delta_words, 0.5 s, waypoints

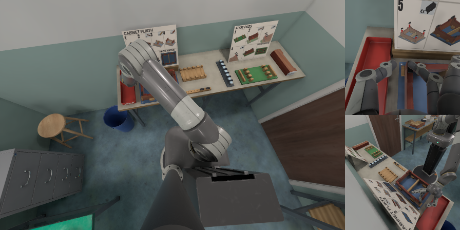R -310 781 688, -12 68 73, 98 -3 19, 28, tips 0 -27 175, 30 121 160, 0 25 178, -30 119 162. Base. Camera 903, 0 93 37, 100 0 0

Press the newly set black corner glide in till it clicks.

R down 13 away 1 tipaway 0 open 1t500499500i500504496m500501500r500505495 B500500500
